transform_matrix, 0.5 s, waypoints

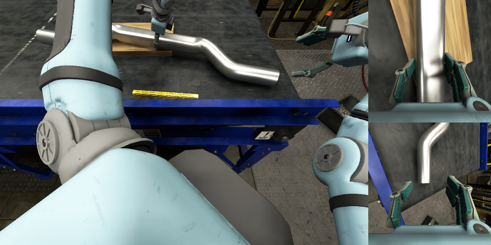R 557 80 175, 33 58 -75, 69 40 61, 78. L 455 597 65, 17 52 -84, 78 45 43, 63. Camera 69 47 435, 37 37 -85, 71 -71 0
right matrix: -0.650 0.686 0.326 0.557 0.711 0.398 0.579 0.080 0.268 0.608 -0.747 0.175; gripper: 0.078
left matrix: -0.603 0.780 0.165 0.455 0.726 0.451 0.519 0.597 0.331 0.433 -0.839 0.065; gripper: 0.063

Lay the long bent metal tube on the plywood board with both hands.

right matrix: -0.650 0.686 0.326 0.556 0.712 0.400 0.578 0.081 0.266 0.608 -0.748 0.176
left matrix: -0.595 0.775 0.212 0.446 0.736 0.421 0.530 0.661 0.322 0.471 -0.821 0.066; gripper: 0.053
